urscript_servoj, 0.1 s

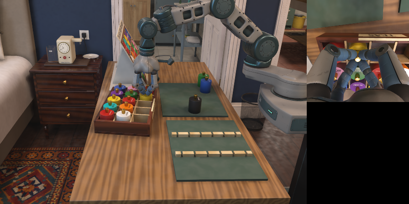R joints 47 -57 44 70 4 66 -31, 651 -49 84, 1 -3 -100, 79 61 -1, 9, tips 0 -16 155, 15 0 154, 0 12 153, -12 0 153. Torso joints 593. Base. Camera 684 1111 585, -5 -90 -43, -100 4 2
servoj([0.8245, -1.0014, 0.7612, 1.2291, 0.0689, 1.1473, -0.5383])
rq_move(241)
set_thumb([0.000, -0.016, 0.155])
set_index([0.015, 0.000, 0.154])
set_middle([0.000, 0.012, 0.153])
set_ring([-0.012, 0.000, 0.153])
set_torso([0.593])
set_base([0.000, 0.000, 0.0000])

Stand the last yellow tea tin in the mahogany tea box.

rq_move(245)
set_thumb([0.000, -0.016, 0.154])
set_index([0.015, 0.000, 0.153])
set_base([0.000, 0.000, 0.0001])
